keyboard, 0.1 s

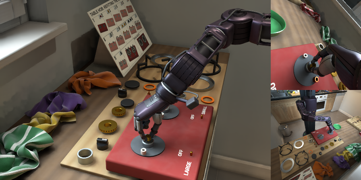R 32 496 639, 0 100 0, -98 0 -18, 2, tips 8 27 104, 18 46 105, 5 38 58, -8 35 52, -18 34 47. Base. Camera 586, 0 49 87, 100 0 0

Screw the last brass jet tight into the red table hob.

> x2 index -1 0 -1
